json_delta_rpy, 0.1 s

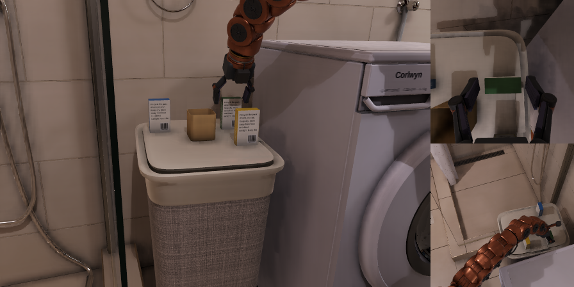R 754 298 699, 50 -4 -87, -9 -100 0, 74. Camera -131 657 893, 89 -32 -32, -33 -94 3

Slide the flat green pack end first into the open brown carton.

{"arm": {"position": {"x": -0.2, "y": -0.7, "z": -0.3}, "grip": 0.53}}
